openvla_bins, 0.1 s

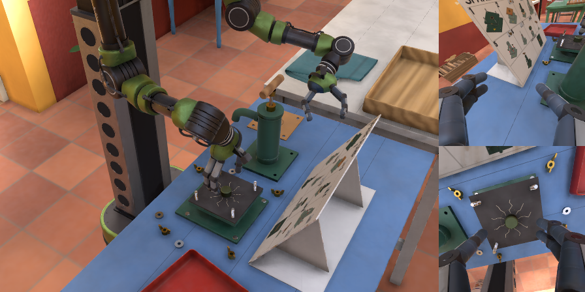R 18 85 1218, 1 78 63, -68 47 -56, 81, tips 0 -50 145, 12 48 147, -12 48 147. L 325 -96 1399, 0 91 -41, -97 11 22, 81, tips 0 49 145, 12 -49 146, -12 -48 147. Base. Camera 1737, -1 -76 -64

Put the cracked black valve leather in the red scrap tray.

128 133 133 128 128 127 116 128 130 128 128 126 128 128 126 128 128 128 128 128 128 128 164 128 128 128 128 128 128 128 128 128 128 128 128
